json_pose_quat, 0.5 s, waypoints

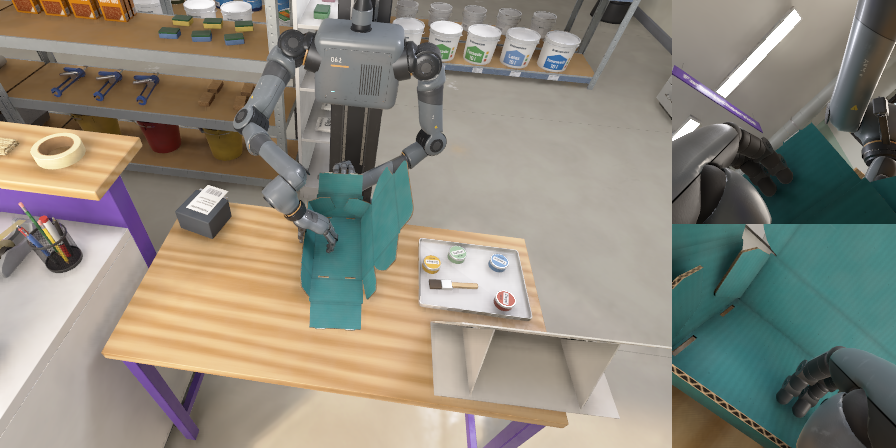R 607 -56 821, 1 -3 -100, -6 100 -3, 66, tips 17 6 123, 27 88 125, 6 88 125, -16 88 121. L 424 -9 874, 99 10 -7, -6 -1 -100, 58, tips 17 -10 124, 27 -84 125, 6 -84 125, -16 -84 121. Base. Camera 1391 76 1752, -68 -6 -73, -13 99 3
{"right": {"position": [0.607, -0.056, 0.821], "rotation": [0.007, -0.033, 0.999, -0.015], "gripper": 0.066, "thumb": [0.017, 0.006, 0.123], "index": [0.027, 0.088, 0.125], "middle": [0.006, 0.088, 0.125], "ring": [-0.016, 0.088, 0.121]}, "left": {"position": [0.424, -0.009, 0.874], "rotation": [0.506, -0.541, 0.490, -0.460], "gripper": 0.058, "thumb": [0.017, -0.010, 0.124], "index": [0.027, -0.084, 0.125], "middle": [0.006, -0.084, 0.125], "ring": [-0.016, -0.084, 0.121]}, "base": [0.000, 0.000, 0.000]}

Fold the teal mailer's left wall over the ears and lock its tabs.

{"right": {"position": [0.607, -0.057, 0.815], "rotation": [0.003, -0.032, 0.999, -0.022], "gripper": 0.067, "middle": [0.006, 0.092, 0.125], "ring": [-0.016, 0.087, 0.121]}, "left": {"position": [0.446, -0.007, 0.880], "rotation": [0.492, -0.554, 0.500, -0.449]}}
